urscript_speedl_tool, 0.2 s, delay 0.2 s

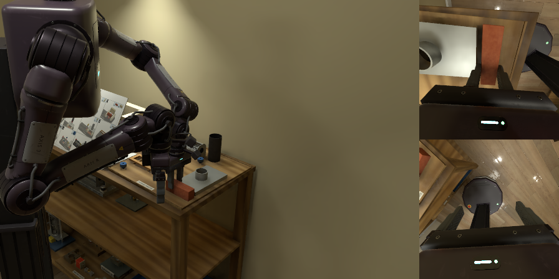R -110 589 958, 0 100 0, 21 0 -98, 110. L -81 732 1225, -1 100 0, -64 0 -77, 32. Base. Camera 776, 2 41 91, 100 -6 0

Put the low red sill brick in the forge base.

speedl(in_tool([0.000, 0.000, 0.000, 0.00, 0.00, 0.00]), a=5) # right
rq_move(0) # right
speedl(in_tool([-0.070, -0.046, -0.162, 0.00, 0.00, 0.00]), a=5) # left
rq_move(254) # left
set_base([0.000, 0.000, 0.00])
